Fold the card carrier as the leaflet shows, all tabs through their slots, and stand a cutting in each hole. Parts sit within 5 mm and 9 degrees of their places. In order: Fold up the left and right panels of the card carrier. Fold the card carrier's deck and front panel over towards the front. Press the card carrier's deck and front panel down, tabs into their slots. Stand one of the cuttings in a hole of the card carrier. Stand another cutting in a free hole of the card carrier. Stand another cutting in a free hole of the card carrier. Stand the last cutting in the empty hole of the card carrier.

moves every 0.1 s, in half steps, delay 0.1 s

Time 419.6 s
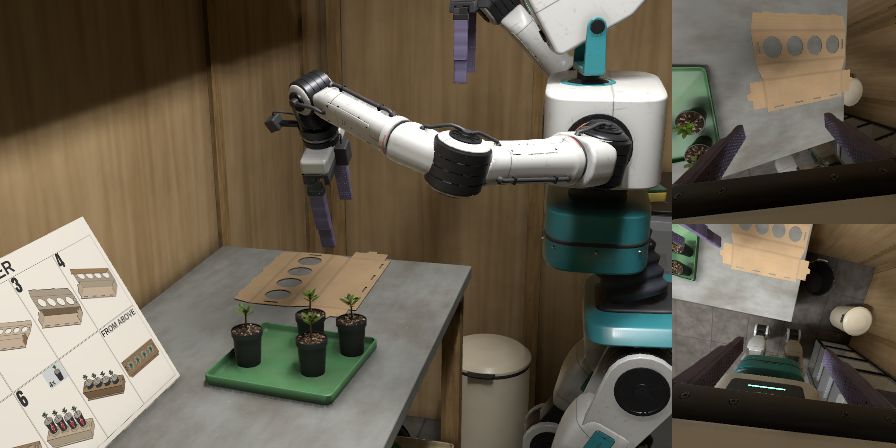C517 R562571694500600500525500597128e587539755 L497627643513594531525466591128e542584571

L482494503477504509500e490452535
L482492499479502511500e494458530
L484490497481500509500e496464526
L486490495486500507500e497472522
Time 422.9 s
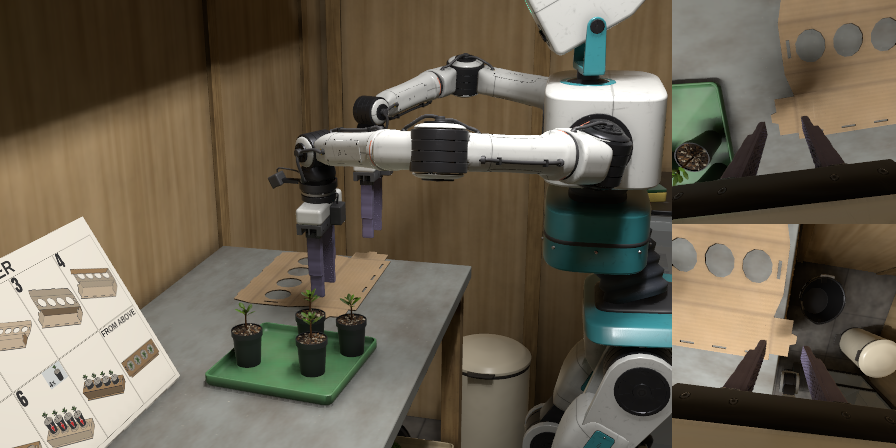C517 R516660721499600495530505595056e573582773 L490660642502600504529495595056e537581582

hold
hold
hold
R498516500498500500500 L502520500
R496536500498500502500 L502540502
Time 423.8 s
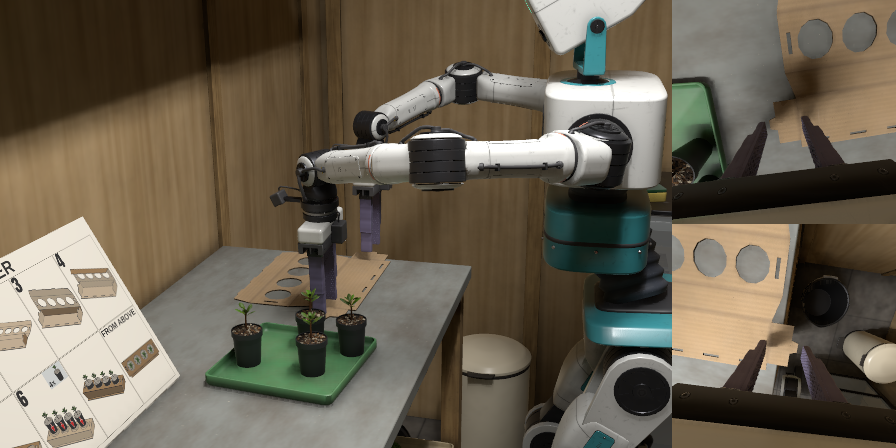C517 R515669721498600493530507595056e572587774 L491670643502600505530495595056e536586582

R496514494 L502512508
R495504488 L505506516502500500500
R493500484 L507506522
R493500484498500502500 L509506525506500498500
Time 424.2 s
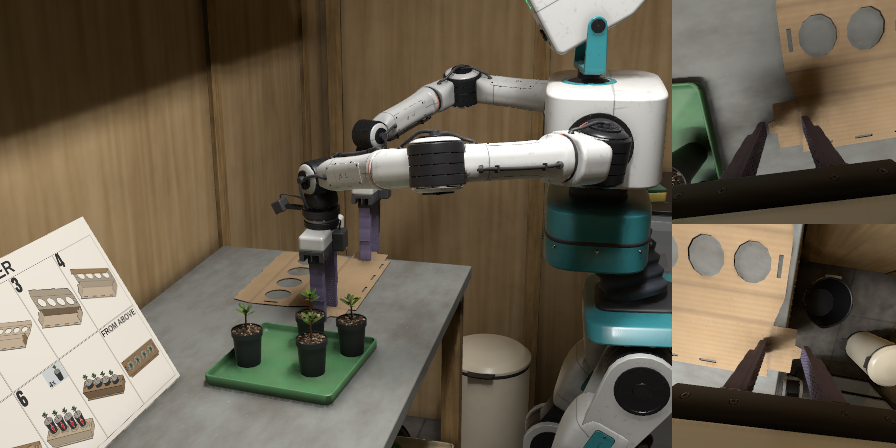C517 R514672719498600493530508595056e571589772 L491672643501600504530495595057e535587583

R495500484496500502500 L509504525
R497498484498500500500 L509504523504502498500
R497496484508500498500 L509500523496502500500
R497492482516498495500 L509494523488502503500e488480533
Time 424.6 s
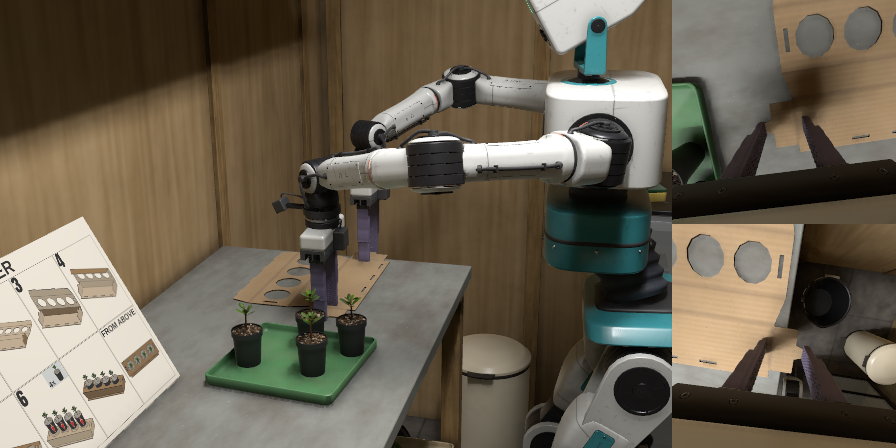C517 R514672720499600495531505595058e570588771 L491672644501600503529496596058e535587584

R495486480512498497500 L509486523490502503500
R495478478 L509478525
R496470474488500505500 L508470529512502497500
R496468472482500507500 L510468531518502495500
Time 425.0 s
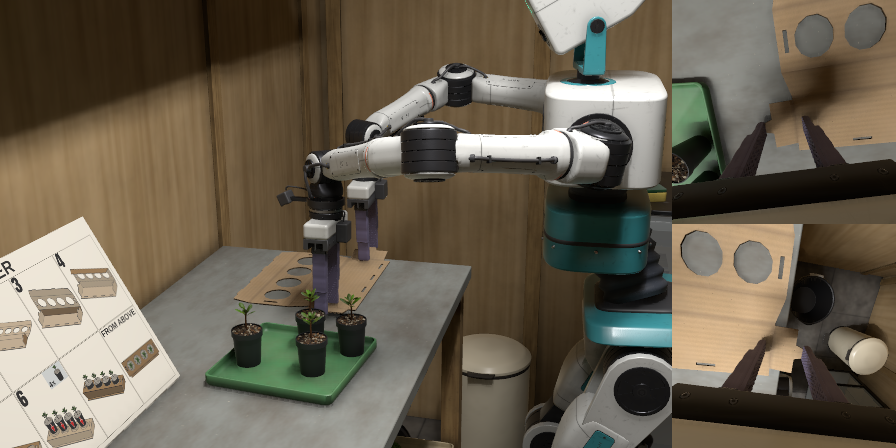C517 R514670719502600507530493595058e567586764 L491670644498600493529507595058e534583589

R494472470484498505500 L512472533516502495500
R492478469488498501500 L512478531512502495500
R492482467492500502500 L512486531
R492486465492500502500 L512492531508500496500
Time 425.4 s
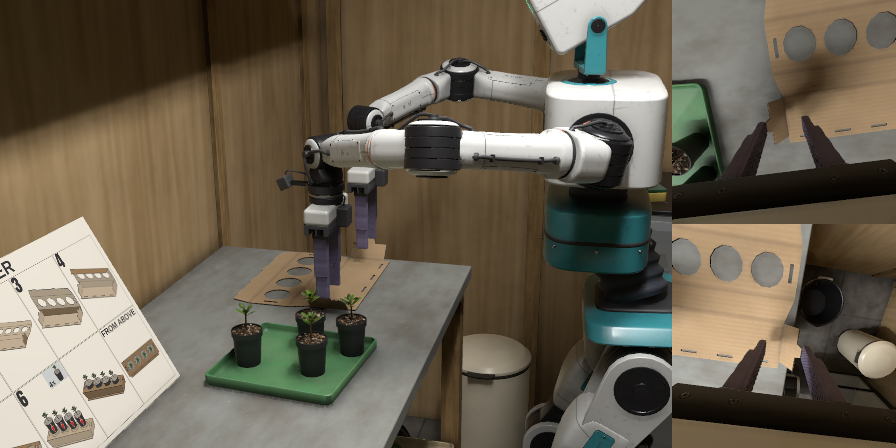C517 R513663716500600499530501595057e568583766 L492663649500600501530499595057e534581587

R492490465490500501500 L512494533510500497500
R492494469490500503500 L512496533510502497500
R492500469490500503500 L512502533510502497500
R492506469490500501500 L512506533510500495500
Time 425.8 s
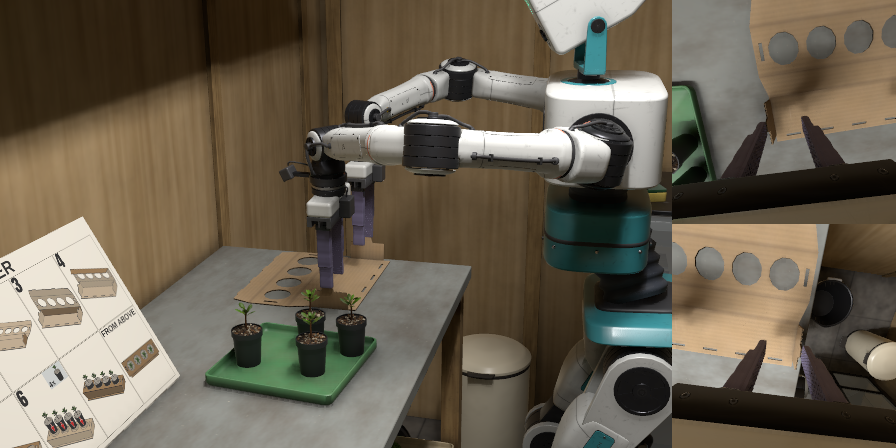C517 R511659709498600494530506595057e567583764 L494660654501600505530495595056e534581588

R492510467490500501500 L510510531512500495500
R492514467488500503500 L510514531512500495500
R492516471486500505500 L508518527514500495500e500512496
R493520478486500503500 L507520522514500495500
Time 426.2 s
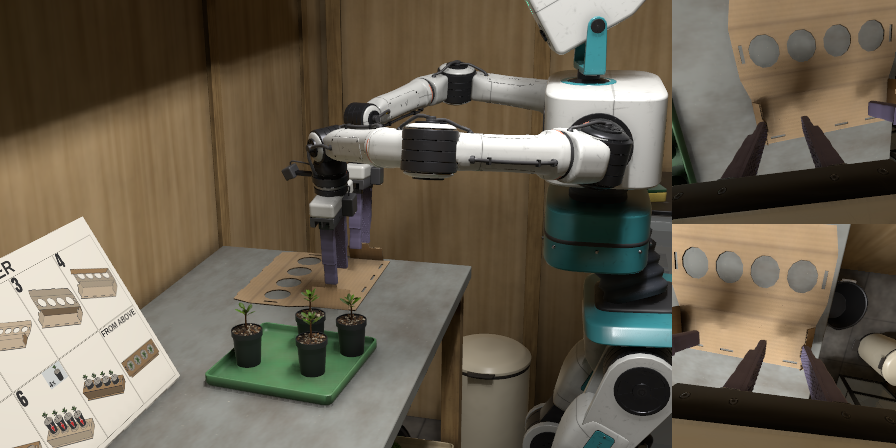C517 R508660702496599487530514594056e566585762 L496660661503599513530487594056e533583589

R497526488490500501500 L503526510508500496500
R500532500 L500534502
R502532506 L498534496
R504528508 L499528490
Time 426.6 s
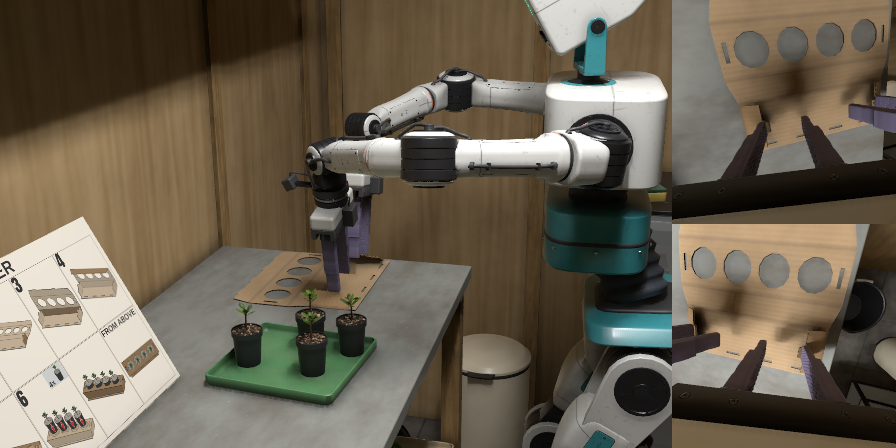C517 R508665700494598480530521593056e566589764 L497666664506598519530480593056e533586589

R502520508 L497518488
R502512508500500500497 L496512492502500500503
R502508508500500500500 L496508494500500500503
R502506508500500500495 L496508494500500500495
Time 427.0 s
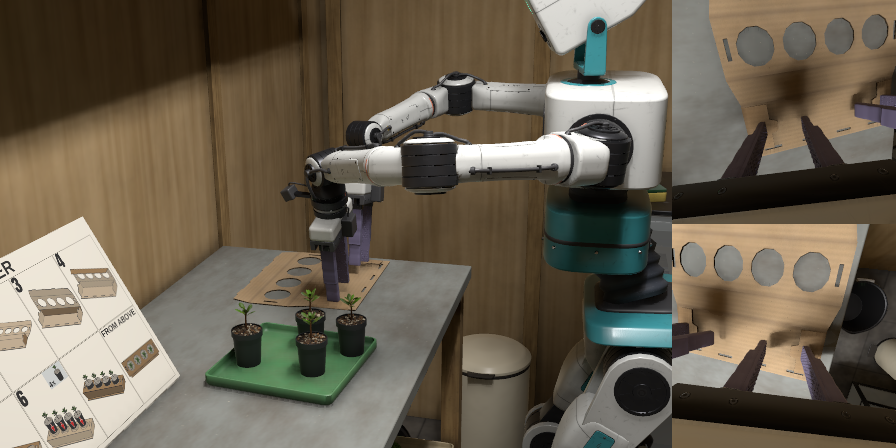C517 R508669701494598480529521593056e567592765 L497669663506598520530479593055e534588588

R502506508500500500505 L496508492
R502506506500500500504 L497510490498500500490
R502506504
R500506504500500498497 L500506498500500500497
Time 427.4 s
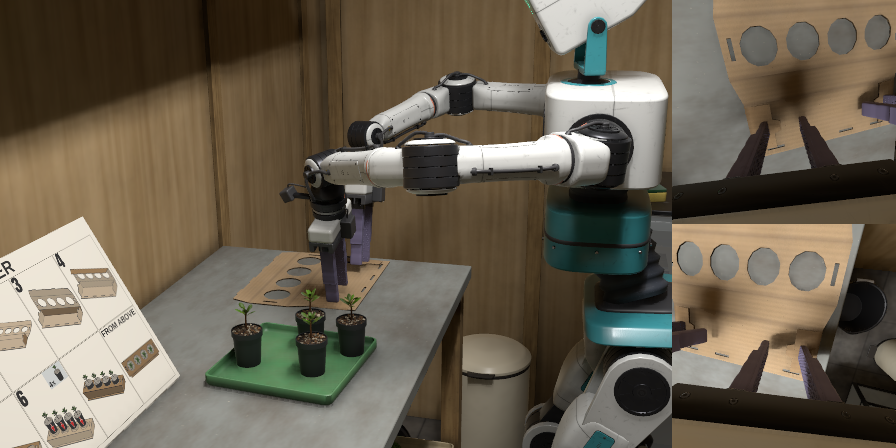C517 R509669702493598479529522593048e568592766 L496670662506598520530479593048e534588587

L500506496
R500506502 L500506498
R500506504 L500506496500500498500
R502506506500500500495 L500506494500500498495
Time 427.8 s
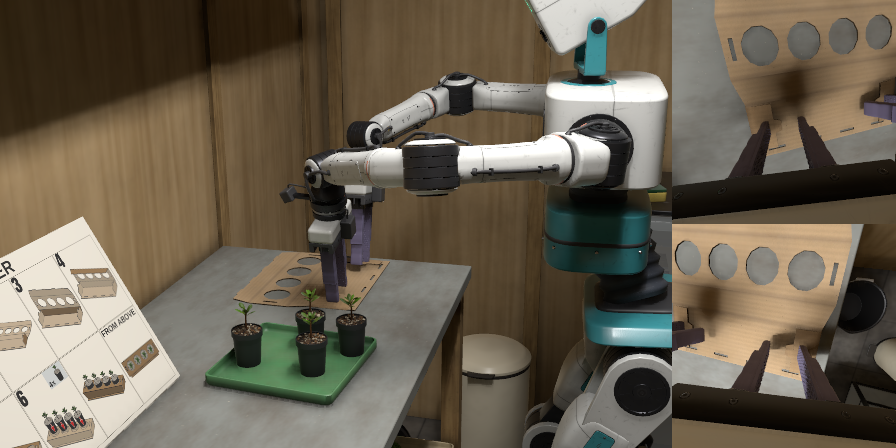C517 R509670702494598479529521593045e568592766 L496670661505598520530479593045e534589587

hold
R500504504502500502500e500488500 L500504498500500502500
R500496504511500513500e502476502 L498496496497498516500
R498488508520502527500 L496488494496498532500
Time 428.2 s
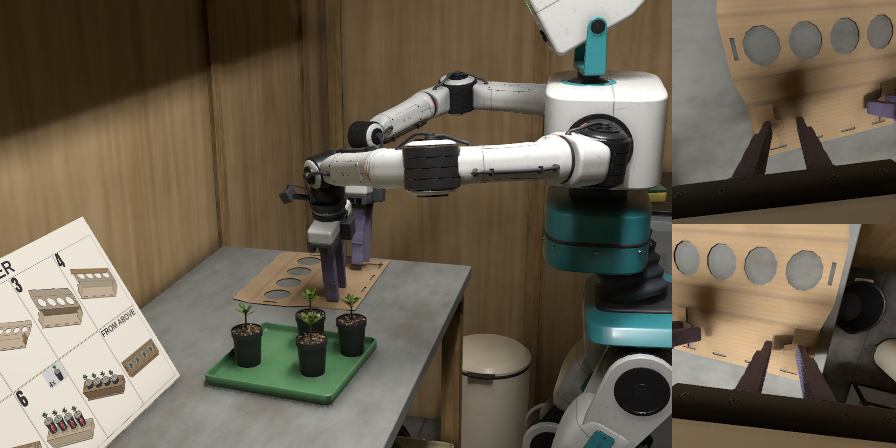C517 R509670703493598480529521593039e568591767 L496670661505598520530479593039e534588586

R497478512528504540500 L495478490495498548500
R501474518535506546500 L491476485496496558500
R501484524535506550500 L489486481498494560500
R500494528531508552500 L485498477502492560500
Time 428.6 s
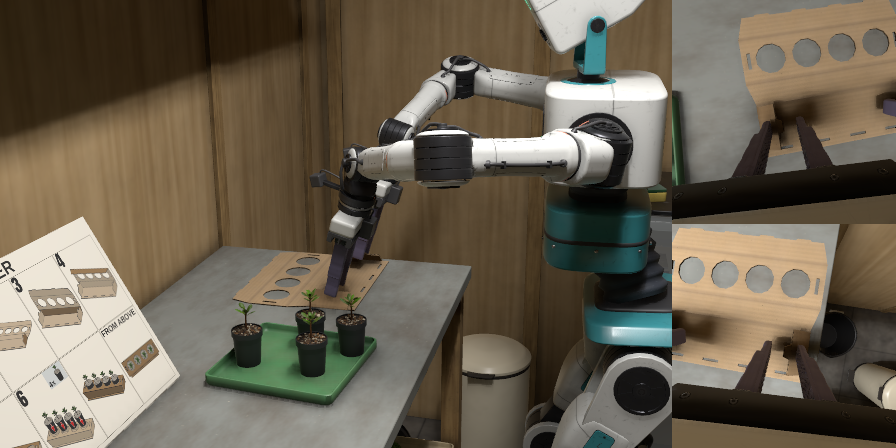C517 R509666706466594502528508596040e569581766 L495666658471594517532493594040e538583578

R502506534525506550500 L482506475509494557500e520532465
R504512534517502547500 L484512471513498549500e527544458
R504514528510500537500 L487512477512500537500
R501512518505500524500 L491508485507500524500
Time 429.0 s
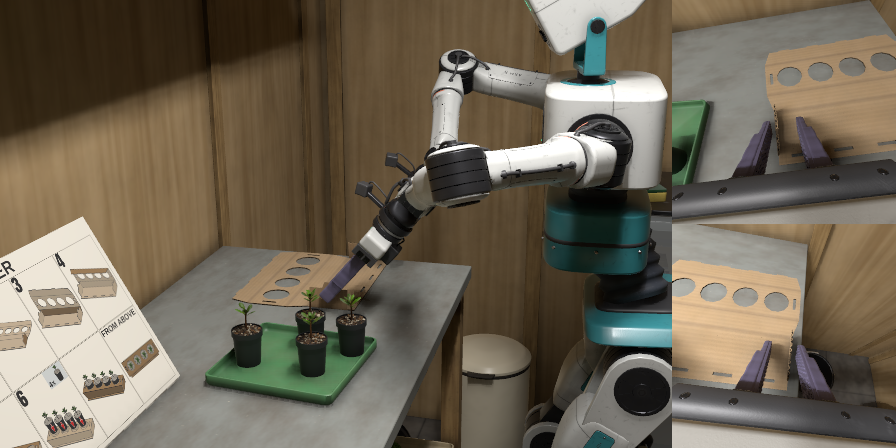C517 R510667713434573521530500595040e567580763 L492667652435573520530500596040e543590569

R500506508503502512500 L493504492503500512500
R500502502
R500500500
hold
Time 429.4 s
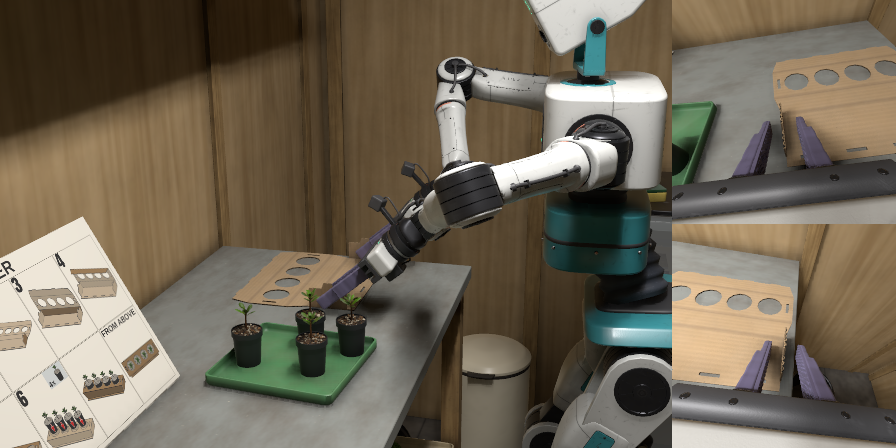C517 R510668715427564523530501595040e566583762 L490668650427564523530499596040e545594566

R500502500500500500490 L500500500498500502490
R498502500500498500500 L498500500
R498502500500498498460 L496502498500500500460
R500502500
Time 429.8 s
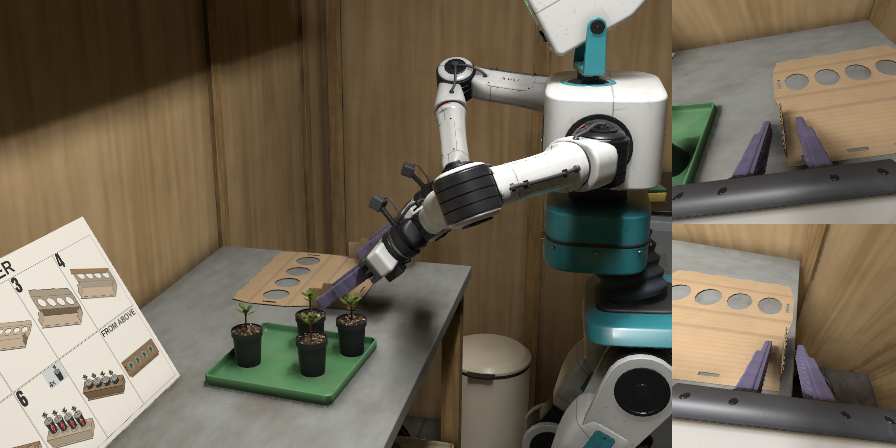C517 R510668715427564522530500596039e566583762 L490668650426564523530500595040e545594566

hold
hold
hold
R498498500498500492500 L500500500497500490500
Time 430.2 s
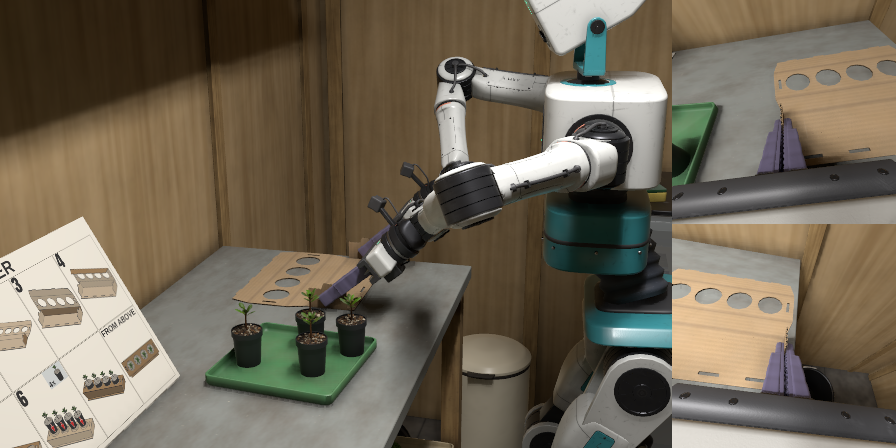C517 R510669715427565522530500596002e566583762 L490668650427564523529500596002e545594566

R496496502495500480500e509476513 L498500500493500480500
R494496504492500467500 L496500502490500467500
R492494504488500459500 L494500502487500457500
R492496504487502455500 L492500500487500453500
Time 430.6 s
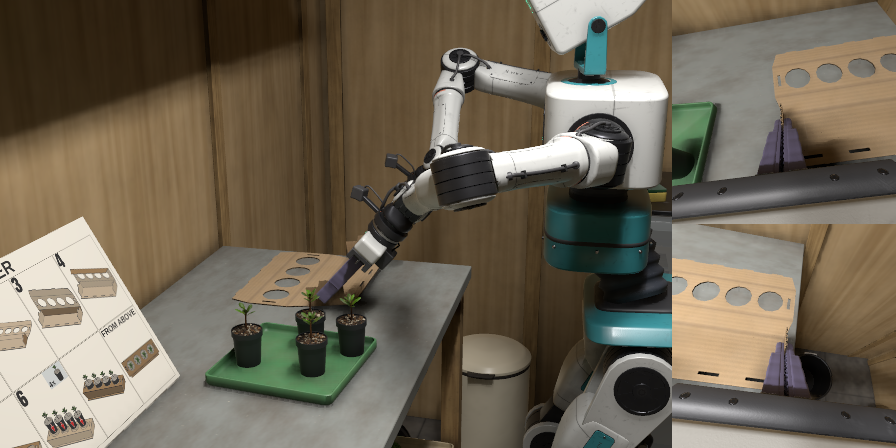C517 R509667716440578519529499596002e568578765 L489667650439577518530501596002e544589568

R492498504487502453500 L490500499487500453500e475458549
R492500504487502451500 L490502499485500451500
R490500505487500451500 L488502499485500451500
R490502505487500453500 L488504501485500451500
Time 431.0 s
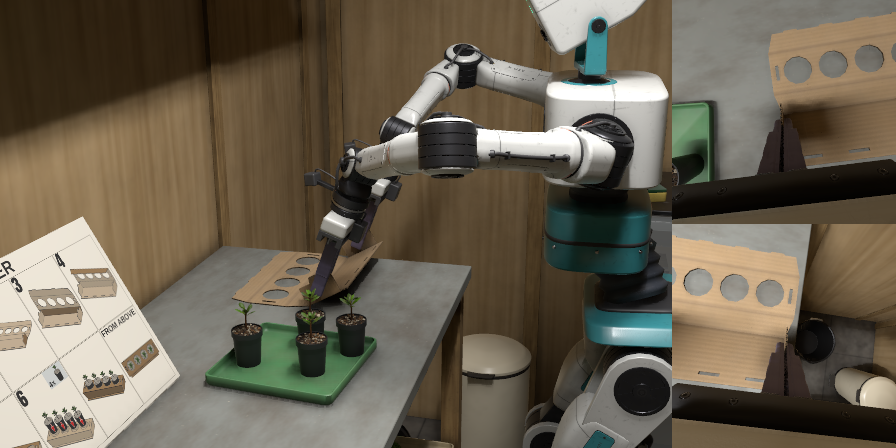C517 R507665716472595509530500595002e570576767 L486665651471595509530500595002e539579578

R490504505489500453500 L488506501485500453500
R490508505489500457500 L490508501487500457500
R490510503490500463500 L492510502488500463500
R490510503492498467500 L492510502488500467500
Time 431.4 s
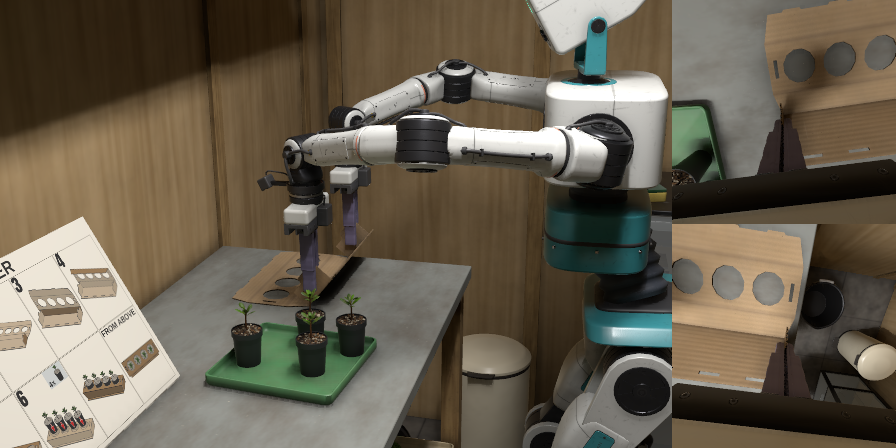C517 R504664717505600497530501595002e565583759 L484664651505600499530500595002e532581596

R490510503494498474500 L494510502492500473500
R494510502497500482500 L496510502493500482500
R498512500498500492500 L498510500496500492500
R500512500502500502500 L500510500500500500500
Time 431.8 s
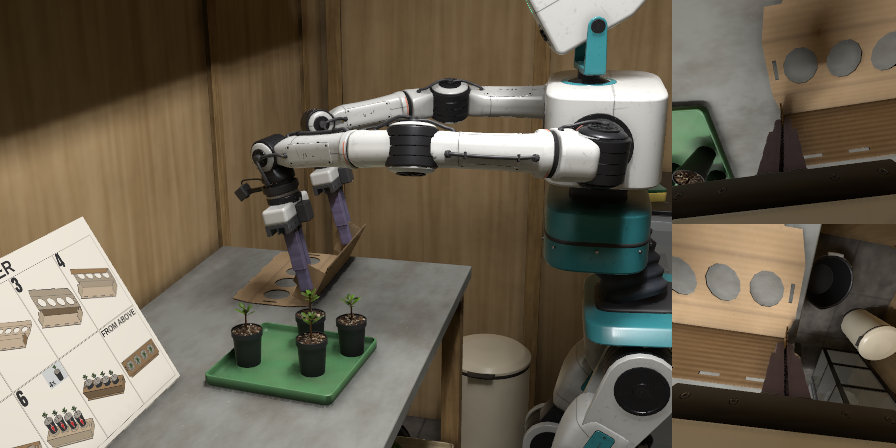C517 R503663718523597492530501595002e560591742 L482664652522597493530500595002e529587614

R502512498505500512500 L502510498503500510500
R504512498507500520500 L504512496505500520500e510472429
R506512498508500529500 L506514494508500529500e515468415
R510512499510500533500 L508514495510500533500
